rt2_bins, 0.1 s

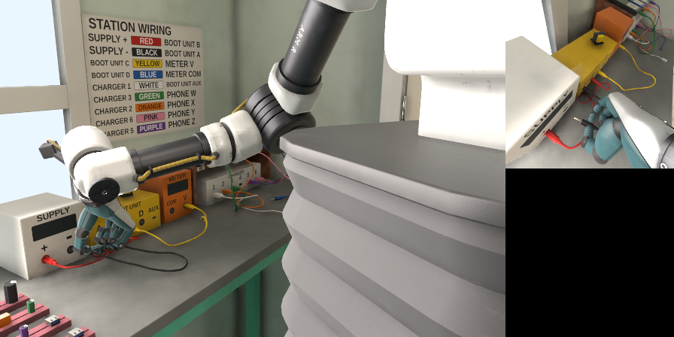R 298 -557 29, 38 -2 -92, -71 -65 -28, 0, tips 18 35 105, 19 56 108, 7 45 64, -10 43 57, -22 41 52. Base. Camera 323 219 361, -40 -89 -23, -91 41 0

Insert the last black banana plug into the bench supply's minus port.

0 130 126 127 128 128 118 255 128 128 128 128 128 128 128 128 128 128 128 128 128 128 128 128 128 128
